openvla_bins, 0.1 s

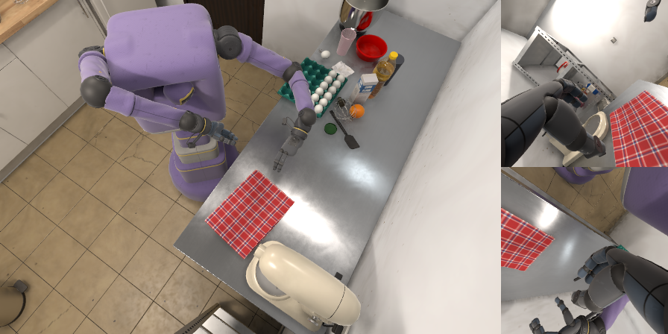R -71 -102 1108, 87 48 6, 13 -35 93, 24, tips 17 20 106, 26 60 106, 7 60 106. L 122 -17 1103, -23 77 60, 43 -47 77, 72, tips 17 4 105, 26 -84 107, 7 -84 107. Camera 2161, 1 -38 -92

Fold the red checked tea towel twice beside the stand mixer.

done
